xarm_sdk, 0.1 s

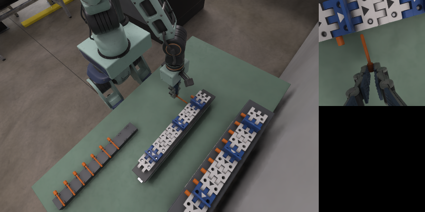R 350 34 83, 0 0 -100, 1 -100 0, 10. Base. Camera 598 -273 708, -36 30 -88, 74 66 -8
arm.set_servo_cartesian([350.2, 33.5, 83.3, 180.0, 0.1, 0.5])
arm.set_gripper_position(63)
base.move(0.0, 0.0, 0.0)

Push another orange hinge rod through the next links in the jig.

arm.set_servo_cartesian([351.4, 32.6, 83.2, 179.9, 0.1, 0.6])
arm.set_gripper_position(2)
base.move(-0.2, -0.2, 0.0)
